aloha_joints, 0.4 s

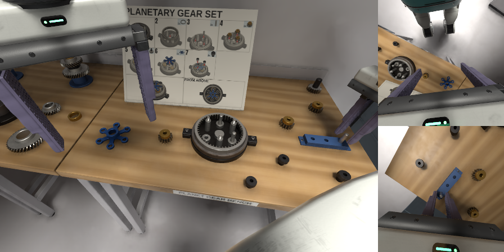R joints -57 64 77 113 -96 111 -86, 235 -558 898, 0 0 -100, 99 -10 0, 27. L joints 124 11 -92 91 123 -94 80, 373 -11 1062, 0 0 -100, 0 100 0, 128. Torso joints 294. Base. Head -27 46. Camera 142 -36 1264, 62 -31 -72, -45 -89 0
[2.163, 0.191, -1.609, 1.585, 2.153, -1.637, 1.402, 1.00, -0.992, 1.123, 1.340, 1.978, -1.683, 1.937, -1.502, 0.21, 0.294, 0.000, 0.000, 0.000, -0.469, 0.807]

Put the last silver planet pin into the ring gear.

[2.163, 0.191, -1.609, 1.585, 2.153, -1.637, 1.402, 1.00, -0.992, 1.123, 1.340, 1.978, -1.683, 1.937, -1.502, 0.00, 0.294, 0.000, 0.000, 0.000, -0.469, 0.807]
